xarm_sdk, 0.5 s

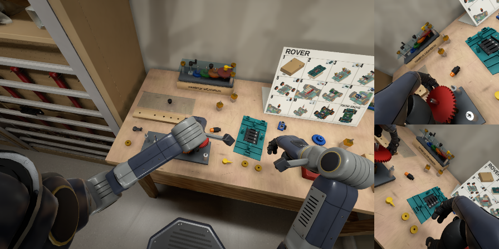R 399 -219 144, 0 0 -100, 97 26 0, 36, tips 15 21 124, 24 72 126, 6 72 125, -10 40 66, -21 39 59. L 439 43 114, 0 0 -100, -100 0 0, 72, tips 15 -4 124, 24 -90 125, 5 -91 125, -10 -42 56, -22 -42 51. Base. Head 12 55. Camera 103 15 685, 56 12 -82, 21 -98 0
right.set_servo_cartesian([398.6, -219.5, 144.0, -179.8, 0.2, 105.0])
right.set_gripper_position(319)
right.move_thumb(14.9, 21.1, 124.3)
right.move_index(23.8, 72.0, 125.5)
right.move_middle(5.8, 72.2, 125.4)
right.move_ring(-9.7, 40.1, 66.1)
right.move_little(-20.8, 38.7, 59.3)
left.set_servo_cartesian([438.7, 43.3, 113.7, -179.8, 0.2, -90.0])
left.set_gripper_position(634)
left.move_thumb(14.6, -3.8, 124.3)
left.move_index(23.9, -90.0, 125.4)
left.move_middle(5.5, -90.9, 125.2)
left.move_ring(-10.4, -41.8, 56.0)
left.move_little(-21.9, -41.8, 50.9)
base.move(0.0, 0.0, 0.0)
head.move(12.0, 55.1)

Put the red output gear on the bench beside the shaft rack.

right.set_servo_cartesian([398.5, -219.4, 143.9, -179.8, 0.2, 105.0])
right.move_thumb(14.8, 20.5, 124.4)
right.move_index(23.7, 71.8, 125.0)
right.move_ring(-9.7, 40.1, 66.2)
right.move_little(-20.7, 38.7, 59.3)
left.set_servo_cartesian([437.9, 43.2, 136.9, -179.9, 0.1, -90.0])
left.set_gripper_position(502)
left.move_thumb(15.7, -27.0, 123.3)
left.move_index(22.4, -79.0, 125.5)
left.move_middle(5.9, -79.9, 124.2)
left.move_ring(-10.2, -41.9, 56.0)
left.move_little(-21.4, -41.7, 51.1)
head.move(11.9, 55.0)
